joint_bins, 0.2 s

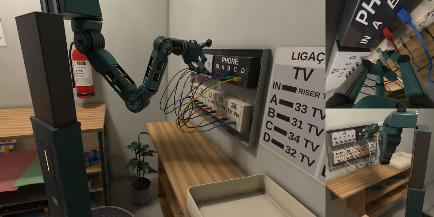R joints 72 37 123 50 -79 164, 390 -428 400, 67 -31 -67, -62 25 -74, 24, tips 0 30 106, 14 8 154, -13 8 154. Torso joints 734. Base. Camera -421 -826 493, 75 60 -30, 63 -78 1

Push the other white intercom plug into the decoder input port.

125 133 121 124 127 127 16 128 128 128 128 128 128 128 128 128 128 128 128 128
